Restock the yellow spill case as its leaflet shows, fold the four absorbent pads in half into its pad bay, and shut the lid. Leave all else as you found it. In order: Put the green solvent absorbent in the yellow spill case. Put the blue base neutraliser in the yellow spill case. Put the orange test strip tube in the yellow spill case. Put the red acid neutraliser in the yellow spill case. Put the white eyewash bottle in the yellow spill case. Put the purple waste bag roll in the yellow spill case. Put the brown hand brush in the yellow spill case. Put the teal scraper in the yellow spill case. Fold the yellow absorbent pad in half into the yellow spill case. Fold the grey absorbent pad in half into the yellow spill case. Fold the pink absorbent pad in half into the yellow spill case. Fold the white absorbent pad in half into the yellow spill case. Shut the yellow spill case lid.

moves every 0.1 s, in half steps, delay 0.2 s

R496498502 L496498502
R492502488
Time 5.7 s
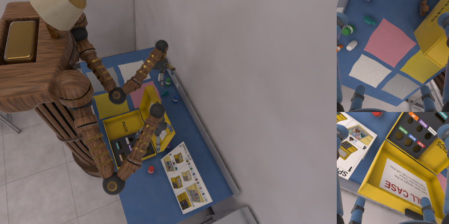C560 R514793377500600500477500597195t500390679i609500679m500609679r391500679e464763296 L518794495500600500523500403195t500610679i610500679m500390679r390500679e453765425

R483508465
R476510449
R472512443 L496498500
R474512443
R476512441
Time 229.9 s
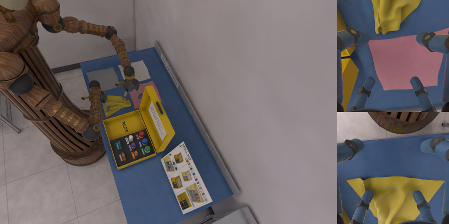C560 R398884476496600499545503589138t500421679i578500679m500578679r423500679e416795375 L467860497505600501415503553119t500569679i569500678m500430678r430500678e417786589

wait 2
Rt500500501
Rt500500501
hold
R498502500
R498504500
R498506498
R498508498
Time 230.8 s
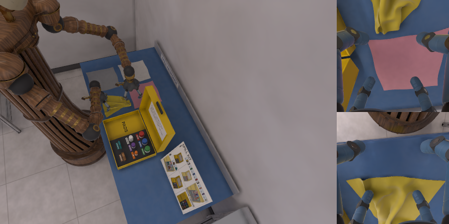C560 R399885476496600499545503589136t500422679i578500679m500577679r423500679e416795375 L467860497504600501415503553119t500569679i569500678m500430678r430500678e417786589

R496508498
R496508498
R498506500
R498504500t500502500i499500500m500499500r501500500
R500504498i497500500m500496500r503500500
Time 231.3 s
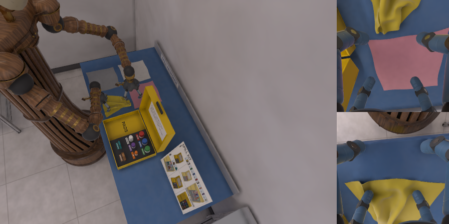C560 R398887475496600499545503589136t500422679i578500679m500577679r423500679e415796375 L467860497504600501415503553119t500569679i569500678m500430678r430500678e417786589

R502502496t500501500i499500500m500499500r501500500
Rt500501500m500499500r501500500
R502500496t500504500i496500500m500495500r504500500
R502500496m500496500
R502500496t500501500i498500500m500498500r502500500
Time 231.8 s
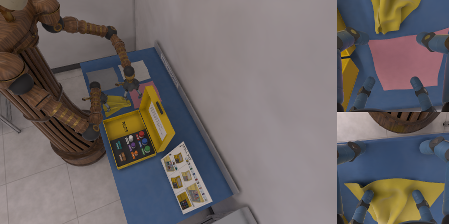C560 R399888475496600499545502589132t500424679i577500679m500576679r425500679e415796375 L467860497505600501415503553119t500569679i569500678m500430678r430500678e417786589

R502500496t500503500i495500500m500495500r506500500
R502500496t500504500i496500500m500496500r504500500
R502500496t500505500i495500500r504500500
R502500496t500502500m500497500r504500500
R502500496t500503499i495500499m500494499r507500499
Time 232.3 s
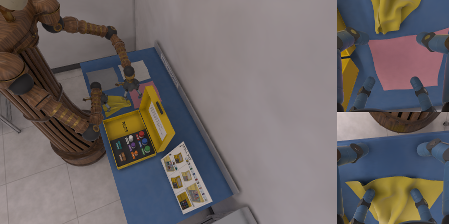C560 R400888475496600499545502589120t500430679i570500679m500569679r430500679e415796375 L467860497504600501415503553119t500569679i569500678m500430678r430500678e417786589

R502502496t500504500m500496500r504500500
R502500496t500503500m500497500r503500500
Rt500504500i495500500m499496500r505500500
R502500496t500504500i495500500m499495500r505500500
R502500496i495500500m499495500r505500500
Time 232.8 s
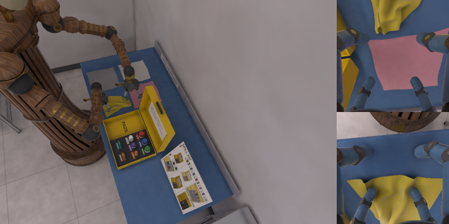C560 R401888474496600499545502589111t500435679i565500678m501565679r436500678e415795374 L467860497505600501415503553119t500569679i569500678m500430678r430500678e417786589

R502500496t500503500m500497500r503500500
R502500496t500503500i496500500m500496500r504500500
R502500496t500504499i495500499m500495499r505500499
R502500498m499494499
R502500498t500503500i496500500r504500500
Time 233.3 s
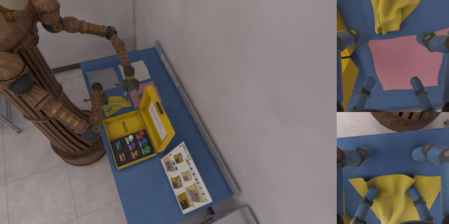C560 R402888473496600499545502589101t500440679i559500679m501560679r441500678e415795373 L467860497505600501415503553119t500569679i569500678m500430678r430500678e417786589

R502498498t500503500i497500500m500496500r503500500
R502498496t500503501i498500501m500498501r502500501
R502498496t500501500i498500500m500498500
Rt500503500i496500500m500496500r504500500
Rt500501500i499500500m499499500r501500500
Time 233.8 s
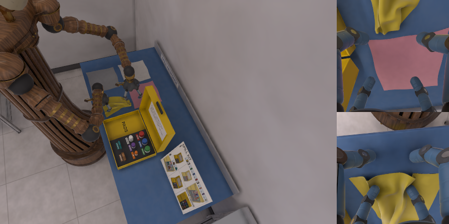C560 R404888473496600499545502589090t500445679i554500678m501555679r446500678e416794373 L467860497504600501415503553119t500569679i569500678m500430678r430500678e417786589

Rt500503500i497500500m500496500r504500500
Rt500500501i502500500m500502500r498500500
Rt500501500i500500501m500500501r500500501
R500500498t500501500
R502500496t500503499m500498500r502500500
R502500496i497500499m500497499r503500499
R502500496t500504500i495500499m499495499r505500499
R502500498i496500500m499497500r503500500
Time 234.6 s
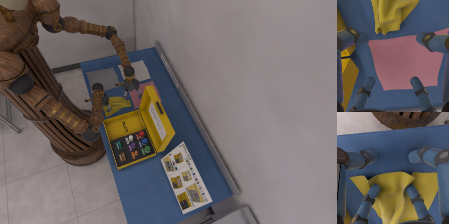C560 R404888473496600499545502589085t500448679i552500679m501552679r448500679e416794372 L467860497505600501415503553119t500569679i569500678m500430678r430500678e417786589

R502498498t500501500i497500500m500497500r503500500
R502498498t500501501i500500501m500500501r500500501
R502500496t500501500i498500500m500499500r501500500
R502500496t500503499i496500499m500496499r503500499
R502498496t500504500i496500500m500496500r503500500
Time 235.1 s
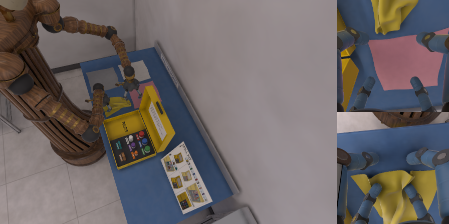C560 R405888472496600499545502589077t500451679i548500679m500548679r453500678e416794372 L467860497504600501415503553119t500569679i569500678m500430678r430500678e417786589

R502498496t500504500i496500500m499496500r504500500
Rt500503501i496500501m500497501r503500501
R502500496t500504500i496500500m500496500r504500500
R502500496t500501500i498500500m500498500r501500500
R502498496t500504499i495500499m500495499r504500499
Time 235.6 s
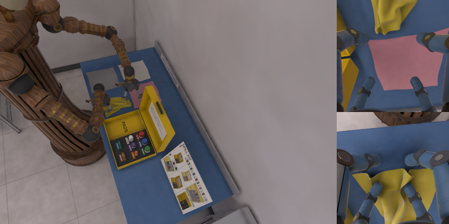C560 R406888472496600499545502589068t500456679i543500679m500544679r457500678e416793372 L467861497504600501415503553119t500569679i569500678m500430678r430500678e417786589

R502498496t500504500i496500500m500496500r503500500
R502500496t500505500i495500500m500495500r504500500
R502502496t500504501i496500501m500496501r503500501
R502500496t500504500i496500500m500495500r504500500
R502500496498500500500t500501500i499500500m499499500r501500500
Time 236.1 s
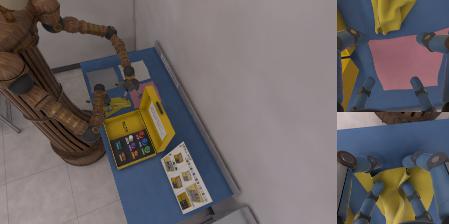C560 R407888471496600499545502589057t500462679i538500679m500539679r461500678e416793371 L467860497504600501415503553119t500569679i569500678m500430678r430500678e417786589

Rt500504499i494500498m499494498r505500499
Rt500501500i499500500m498498500r501500500
Rt500502499i497500499m499497499r502500499
R498500498t500499501i502500501m499500501r500500501
Ri500500501r499500500
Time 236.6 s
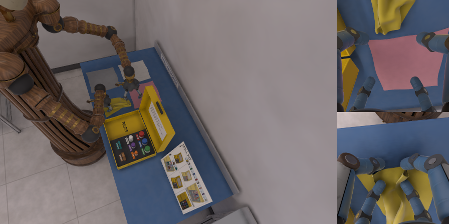C560 R408888471496600499545503589048t500467678i532500678m501534678r466500678e416793371 L467861497504600501415503553119t500569679i569500678m500430678r430500678e417786589

R500500498t500499500i499500500m499499500r499500500
Rt500504498i495500498m499495498r504500498
R502500496t500504500i497500500m499497500r502500501
R502500496m499496500r503500501
R502500498t500503501i498500501m499497501r502500501
R502500498t500501500i499500500m499500500r501500500
R502500496t500504498i495500498m499496498r504500498
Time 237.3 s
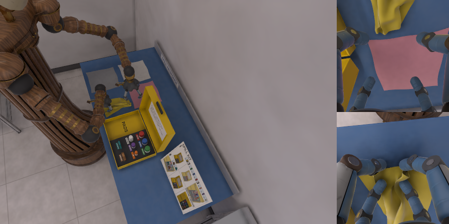C560 R409888470496600499545503589041t500470679i530500679m501531678r468500679e416792371 L467861497504600501415503553119t500569679i569500678m500430678r430500678e417786589

R504500494t500503500i497500500m499498500r502500500
Rt500504500i496500500m499497501r504500500
R502498496t500503501i497500501
Rt500504500i496500500m499497500r504500500
R502500496m499495500r504500500
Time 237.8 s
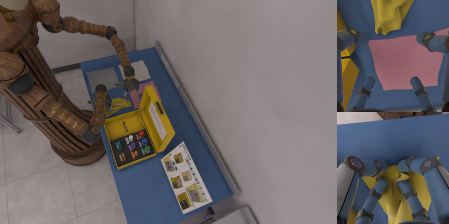C560 R410888470496600499545503589033t500475679i526500679m501527678r472500678e416792370 L467861497504600501415503553119t500569679i569500678m500430678r430500678e417786589

R502500496t500503500i496500500r504500501
R502500496t500503500m499496500r504500500
R502500496t500503500i496500500m499495500r505500500
R502502496t500501500i498500499m499498499r502500499
R502502496t500503499i495500498m499495498r505500498
